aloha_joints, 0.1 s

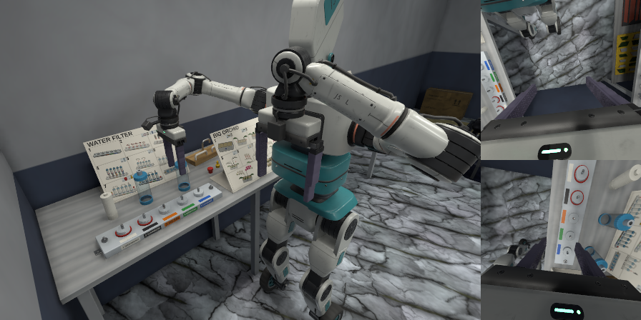R joints 115 60 -107 104 -77 91 42, 442 -311 1038, 0 0 -100, 0 -100 0, 74. L joints 110 37 -73 99 112 -115 69, 407 170 1185, 0 0 -100, 0 100 0, 128. Torso joints 395. Base. Camera 803 477 1516, -57 -66 -48, -75 66 -2
[1.913, 0.652, -1.279, 1.726, 1.951, -2.003, 1.199, 1.00, 2.000, 1.047, -1.870, 1.820, -1.346, 1.596, 0.741, 0.58, 0.395, 0.000, 0.000, 0.000]

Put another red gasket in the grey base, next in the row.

[1.914, 0.653, -1.279, 1.727, 1.951, -2.003, 1.200, 1.00, 2.001, 1.047, -1.870, 1.821, -1.347, 1.595, 0.742, 0.58, 0.395, -0.051, 0.000, 0.002]
